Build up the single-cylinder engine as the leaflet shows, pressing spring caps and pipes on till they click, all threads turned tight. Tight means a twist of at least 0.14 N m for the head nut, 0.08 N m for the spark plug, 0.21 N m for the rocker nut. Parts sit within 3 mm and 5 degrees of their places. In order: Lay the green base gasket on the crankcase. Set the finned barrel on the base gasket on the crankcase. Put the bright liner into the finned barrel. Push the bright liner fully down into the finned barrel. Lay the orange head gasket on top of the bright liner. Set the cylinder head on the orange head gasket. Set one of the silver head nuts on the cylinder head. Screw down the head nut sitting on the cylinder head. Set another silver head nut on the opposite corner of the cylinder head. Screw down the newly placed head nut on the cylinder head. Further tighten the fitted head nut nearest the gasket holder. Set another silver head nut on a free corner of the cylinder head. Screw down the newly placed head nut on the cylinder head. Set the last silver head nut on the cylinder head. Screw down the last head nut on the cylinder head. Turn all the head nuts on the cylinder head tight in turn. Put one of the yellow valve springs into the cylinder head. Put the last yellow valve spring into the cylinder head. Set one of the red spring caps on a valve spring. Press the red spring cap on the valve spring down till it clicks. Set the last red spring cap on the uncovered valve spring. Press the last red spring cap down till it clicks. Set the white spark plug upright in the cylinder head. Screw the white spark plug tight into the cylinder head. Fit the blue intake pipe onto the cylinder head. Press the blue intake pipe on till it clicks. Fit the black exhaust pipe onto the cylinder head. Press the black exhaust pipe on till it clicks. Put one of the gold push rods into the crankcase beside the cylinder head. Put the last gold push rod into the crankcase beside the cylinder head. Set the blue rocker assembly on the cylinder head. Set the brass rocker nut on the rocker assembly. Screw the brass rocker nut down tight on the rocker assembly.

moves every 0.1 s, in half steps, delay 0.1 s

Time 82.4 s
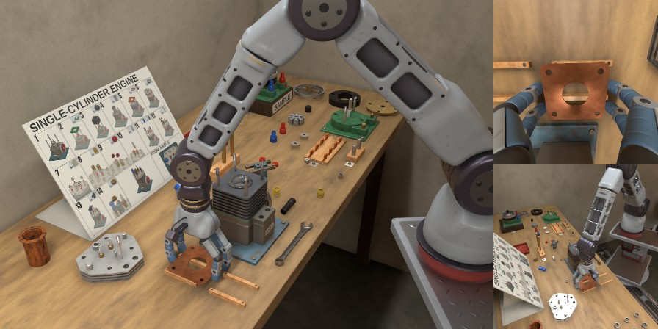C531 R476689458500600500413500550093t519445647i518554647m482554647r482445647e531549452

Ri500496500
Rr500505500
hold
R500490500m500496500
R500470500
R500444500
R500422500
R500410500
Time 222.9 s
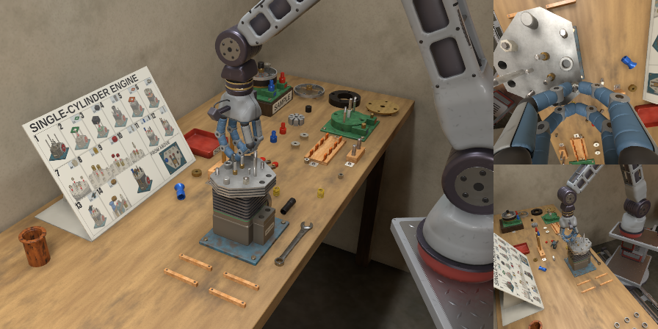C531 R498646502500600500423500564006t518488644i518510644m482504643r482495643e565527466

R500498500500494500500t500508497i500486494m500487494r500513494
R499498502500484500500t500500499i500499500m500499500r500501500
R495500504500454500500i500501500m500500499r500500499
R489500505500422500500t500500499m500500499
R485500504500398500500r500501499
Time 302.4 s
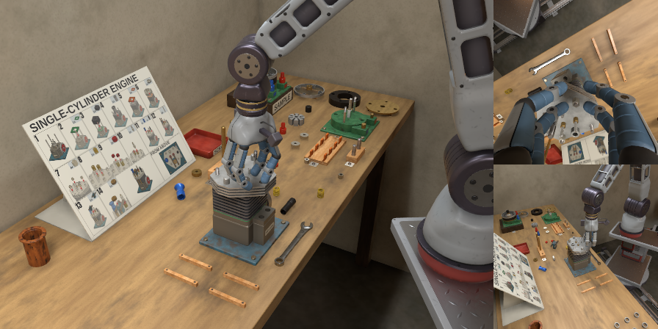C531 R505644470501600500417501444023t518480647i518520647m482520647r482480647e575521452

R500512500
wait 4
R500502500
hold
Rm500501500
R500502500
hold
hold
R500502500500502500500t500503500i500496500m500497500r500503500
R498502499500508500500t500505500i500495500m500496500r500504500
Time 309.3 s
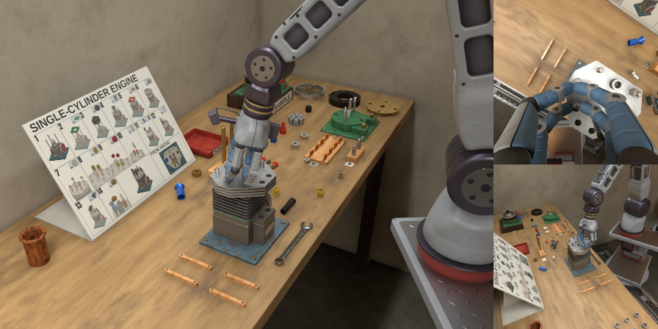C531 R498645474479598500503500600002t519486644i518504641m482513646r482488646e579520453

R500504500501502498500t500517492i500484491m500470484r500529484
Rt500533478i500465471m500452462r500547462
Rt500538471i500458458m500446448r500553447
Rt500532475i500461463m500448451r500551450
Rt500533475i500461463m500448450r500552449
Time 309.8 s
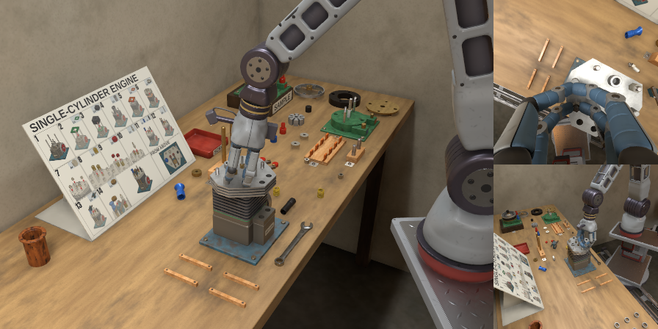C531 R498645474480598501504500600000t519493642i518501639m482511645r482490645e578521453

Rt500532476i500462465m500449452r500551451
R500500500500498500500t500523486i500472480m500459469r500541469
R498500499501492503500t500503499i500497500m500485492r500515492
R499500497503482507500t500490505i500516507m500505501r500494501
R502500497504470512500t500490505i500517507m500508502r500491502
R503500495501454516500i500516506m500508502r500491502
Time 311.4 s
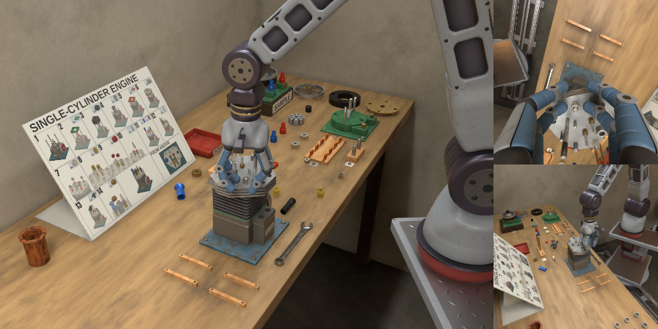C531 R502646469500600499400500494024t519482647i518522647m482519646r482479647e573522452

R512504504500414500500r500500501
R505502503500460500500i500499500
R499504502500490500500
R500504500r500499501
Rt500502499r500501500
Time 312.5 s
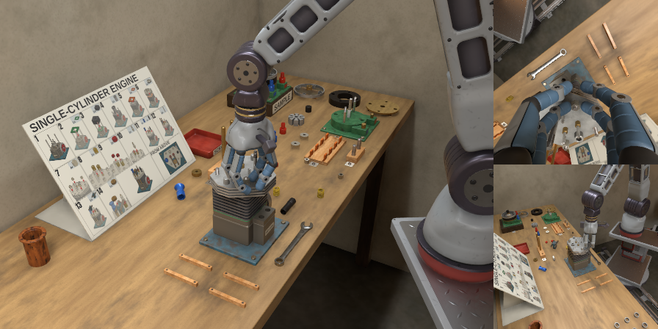C531 R504646470501600500408501461009t519489646i518513647m482514647r482486647e573522452

R484502499492610502500t499522488i500470482m500468482r500532482
R483498503481614506500t499525485i500466478m500462476r500538476
R487496508473612518500t500517490i500476486m500469481r500532481
R490496510470608526500t500509494i500486492m500477488r500523488
R494496513475608529500t500502498i500496498m500486494r500514495
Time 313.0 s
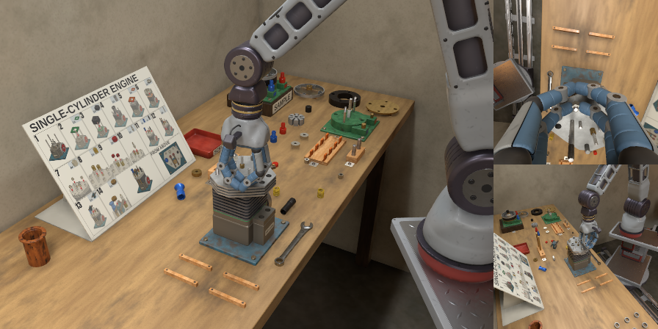C531 R500645470489599489416496554000t518495644i518504642m482511645r482489645e576521455

R495498514481608528500t500495501i500506503m500496499r500504500
R495500511488596514500t500494501i500508503m500498499r500502500
R494502508493574495500
R491506506497558483500t500507496i500491495m500483492r500516493
R491506506496554481500t500524486i500469479m500463476r500537477
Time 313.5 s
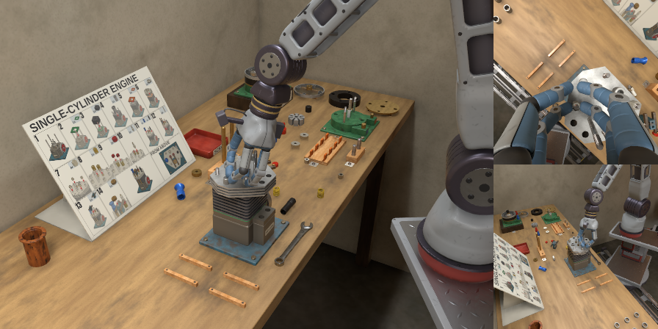C531 R498645473473596497488499599002t518489644i518508643m482513646r482488645e581520453

R495504504499536484500t500536473i500456460m500449455r500551455
R497502501500514493500t500533474i500459461m500449452r500551452
Rt500534473i500460461m500449451r500551451
Ri500460462m500448451r500550452
R499500502t500530478i500464469m500452460r500546461
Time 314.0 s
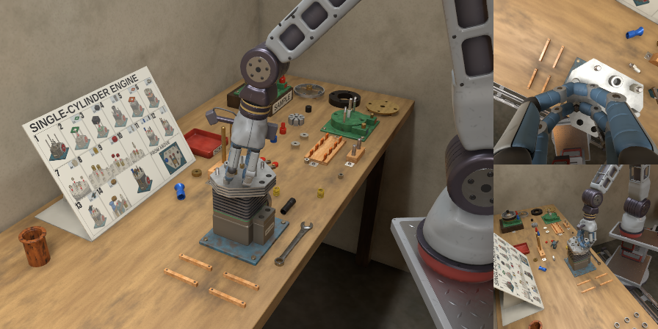C531 R498645474480598500503501600000t518494642i518503640m482512645r482490644e578521453

Rt500513493i500483490m500476488r500523488
R500500500502496501500t500499500i500500501m500499500r500501500
R499500497502486504500m500501500r500501500
R501500496503474509500t500499500i500500499r500500499
R503502495503458514500i500500499m500500499
R503500495501444516500t500499499i500501499m500501499r500499499
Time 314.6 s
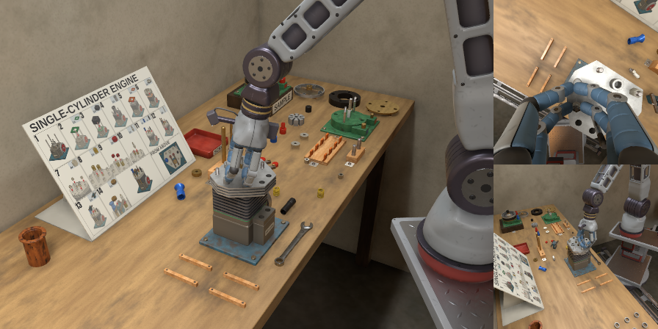C531 R498645473474597497485499599000t518491643i518505641m482514645r482488645e580520453

R506500495501438516500t500500499m500501500
R505502493505426506500
R504504491514410487500
R502506487524396473500r500501500
R506506487530392470500
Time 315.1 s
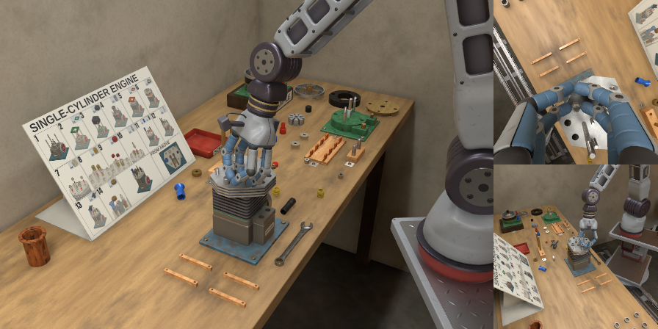C531 R499645470484598487423496564000t518491642i518505640m482515645r482486644e576521455

R508506491530392477500r500501501
R513504495524390487500
R516502499513386495500r500502500
R517502504506384499500
R512500504503404499500
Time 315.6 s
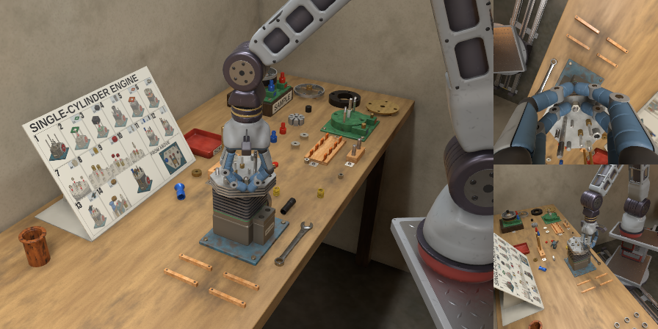C531 R503646470500600500405500468000t518491642i518505640m482515645r482486645e573522452

R506500502500448500500r500503499
hold
hold
hold
R498500499500504500500t500494504i500509506m500500501r500498501
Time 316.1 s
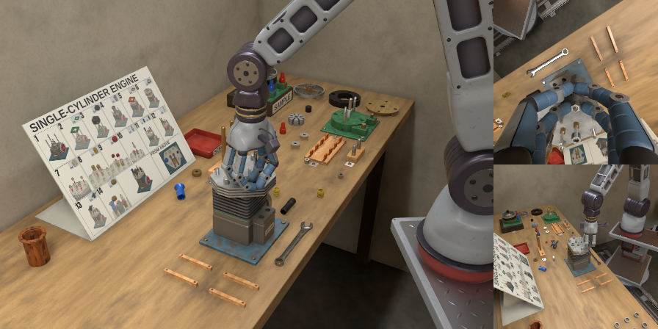C531 R504646470501600500415500447000t518491642i518505640m482515645r482486645e574522452

R498500499500508500500t500496504i500507506m500498501r500497501
R497500498500518500500m500498501
R497500498500534500500t500502501i500500502m500497501r500498501
R491500496500568500500t500499500i500500501m500500501r500500501
R485500497497598501500t500511495i500483492m500484493r500518493
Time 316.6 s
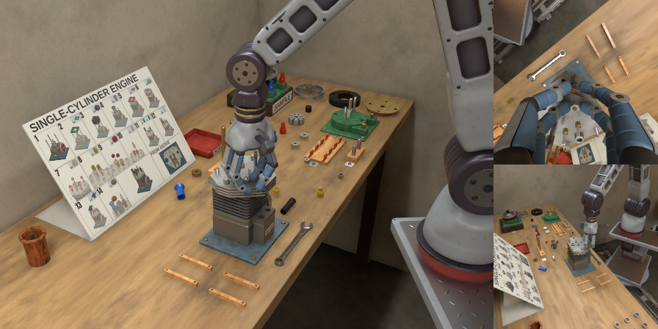C531 R503646469500600500404500473009t518487646i518512647m482513647r482483646e573522452

R484500501489610502500t500526486i500464477m500464477r500538478
R485498507480612508500t500536474i500453458m500451458r500550458
R490496510472610519500t500530479i500461467m500453462r500547463
R495494514471608528500t500523484i500469475m500460471r500539472
R497494515475610529500t500516489i500476483m500467479r500532481
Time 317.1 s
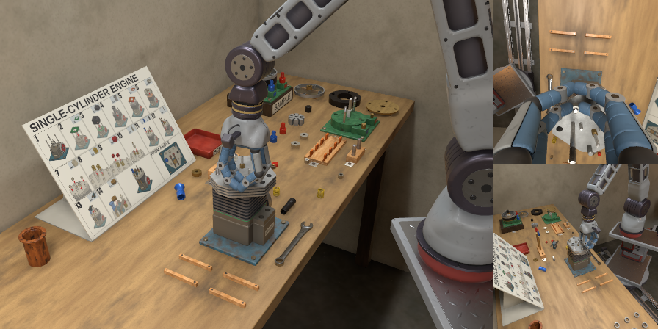C531 R499645470487598488419496558000t518494643i518503642m482511645r482489644e577521455

R498496513482608522500t500510493i500484490m500474486r500524488
R499500512491590506500t500503497i500493496m500482492r500516494
R503502509495570489500t500497500i500503501m500493497r500505498
R502504508496558481500t500493502i500509503m500498499r500500501
R503504507498550479500i500509503
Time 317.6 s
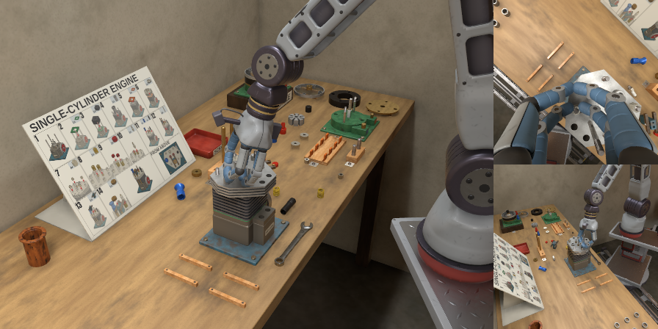C531 R497645473472596497485499599000t518491643i518504642m482513646r482489645e580520453

R502504504499532487500t500506498i500494497m500483493r500515494
Rt500525486i500472481m500461474r500538475
Rt500538471i500458459m500447450r500551452
Rt500532475i500461463m500449453r500549455
Rt500533474i500461462m500449451r500550453
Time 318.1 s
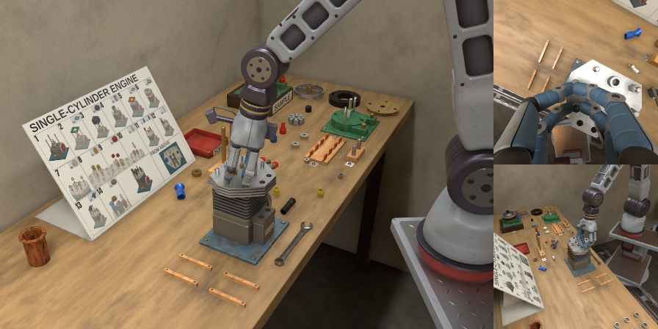C531 R497645474479598501504500600000t518493642i518501639m482511645r482489645e578521453

Rt500523485i500472478m500459469r500539470
R503502499498498499500t500502499i500498500m500486493r500513494
R501502498498496499500t500487504i500519507m500507501r500492502
R501502498500492500500t500486504i500520507m500510501r500489502
R502502497504482505500m500511502r500488502
R504502498505468511500i500520506m500508501r500493501
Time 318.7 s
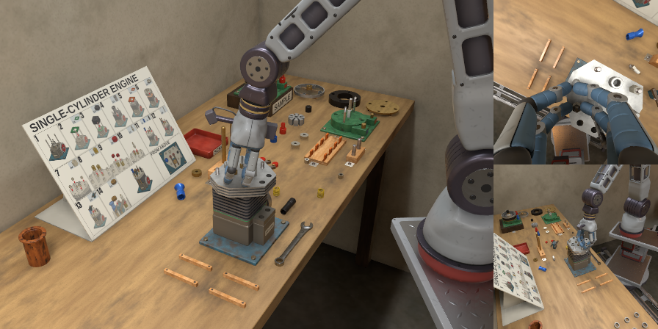C531 R498645474479598500500500600011t518481646i518508642m482518646r482483646e579520453

R505502496503452514500t500499501i500517506m500502501
R505500493501440516500i500505502m500501501r500501500
R505500493501434516500i500498500
R503502492506422502500
R502506489515406481500i500495499
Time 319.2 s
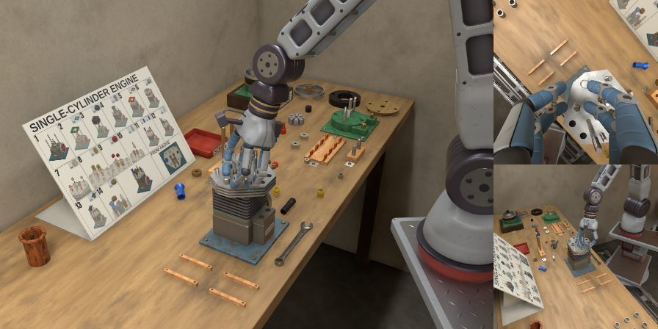C531 R499644472471595488448495585033t518479647i518528648m482519647r482478647e581520454

R501508484526394469500i500491498
R506512485532388468500i500484497m500506501r500504499
R512508494529386479500i500492498m500502500r500505498
R519504504521384488500i500499500r500506498
R520502516513380495500m500504501r500505498
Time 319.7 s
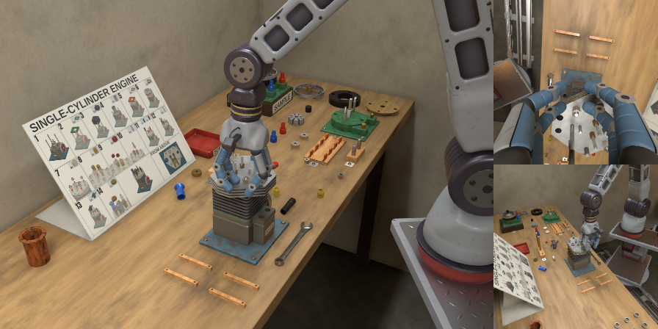C531 R501646466498600496401498516023t518479647i518518646m482518646r482477648e572522451

R519500528508378498500m500504502r500505498
R507498536506408502500
R499502504500500500500t500501500m500500501 B500500500
R491500503502520501500m500499500r500494502
Rr500493502
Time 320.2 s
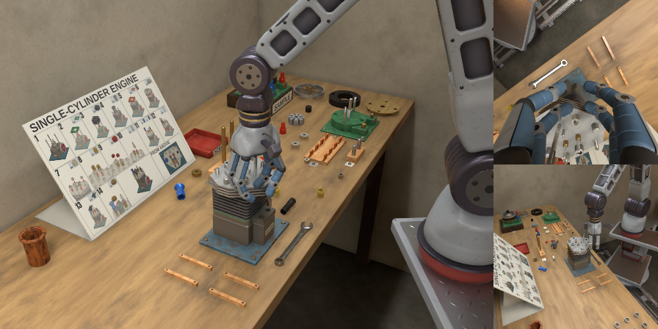C531 R506646464502600495406500466025t518479647i518520647m482522647r482486644e574522451

Rr500492503
Rr500491503
Rr500490504
R498500503r500489504
R499500502r500488504
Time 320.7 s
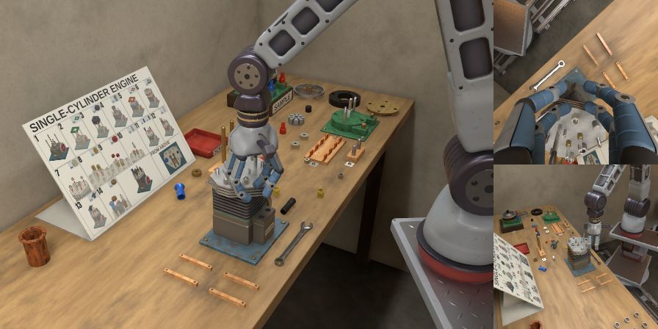C531 R506646464502600496407500463024t518480647i518520647m482521647r482485645e574522451

R501500498500500500500r500488503
R500500500t500502500i500499500m500498500r500493503
R497502518504490501500t500505500i500496500m500494500r500503501
R492500540508482503500t500506500i500495500
R482500544508514503500t500506500i500495500m500494500r500506500
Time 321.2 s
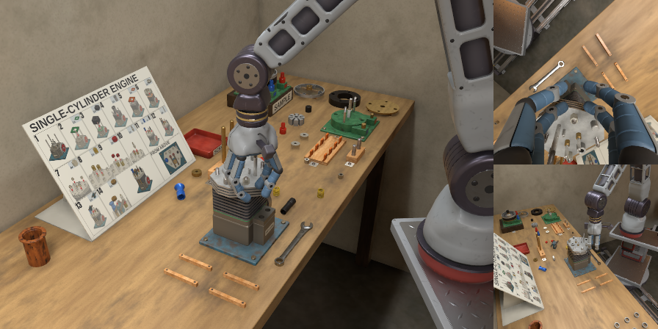C531 R506646464502600497409501459019t518483647i518518647m482518647r482483646e574522451

R481504524502562501500t500505500i500495500m500494500r500505500
R484502501496598502500t500503499i500497499m500496499r500504499
R484500501491614503500t500513494i500481492m500481491r500520491
R487500505479618512500t500523486i500468480m500466479r500535479
R489498509470618523500t500523486i500468479m500463476r500537476
